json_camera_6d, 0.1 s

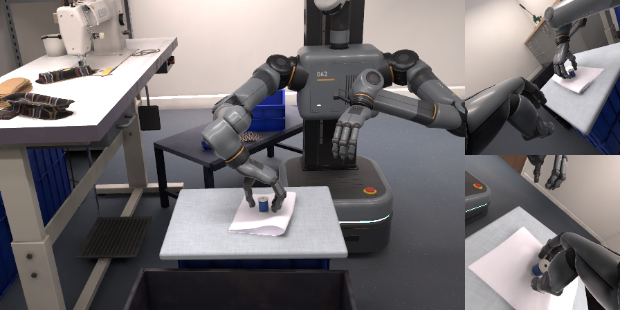R 82 125 1277, 5 92 39, 99 0 -11, 41, tips 17 18 123, 26 76 124, 6 76 125, -15 76 121. L 306 -8 1347, -11 98 16, 47 -9 88, 40, tips 17 -18 123, 26 -75 124, 6 -75 124, -15 -75 121. Camera 1102, -5 -92 -39
{"right": {"position": [0.082, 0.125, 1.277], "rotation": [0.104, -0.392, 0.914, 0.993, -0.004, -0.115], "gripper": 0.041, "thumb": [0.017, 0.018, 0.123], "index": [0.026, 0.076, 0.124], "middle": [0.006, 0.076, 0.125], "ring": [-0.015, 0.076, 0.121]}, "left": {"position": [0.306, -0.008, 1.347], "rotation": [-0.876, -0.175, 0.450, 0.469, -0.090, 0.878], "gripper": 0.040, "thumb": [0.017, -0.018, 0.123], "index": [0.026, -0.075, 0.124], "middle": [0.006, -0.075, 0.124], "ring": [-0.015, -0.075, 0.121]}}

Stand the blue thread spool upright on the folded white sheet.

{"right": {"position": [0.081, 0.121, 1.275], "rotation": [0.104, -0.392, 0.914, 0.993, -0.004, -0.115], "gripper": 0.041, "thumb": [0.017, 0.019, 0.123], "index": [0.026, 0.075, 0.124], "middle": [0.006, 0.076, 0.125], "ring": [-0.016, 0.076, 0.121]}, "left": {"position": [0.306, -0.008, 1.347], "rotation": [-0.876, -0.174, 0.450, 0.469, -0.090, 0.878], "gripper": 0.040, "thumb": [0.017, -0.018, 0.123], "index": [0.026, -0.075, 0.124], "middle": [0.006, -0.076, 0.125], "ring": [-0.015, -0.075, 0.121]}}
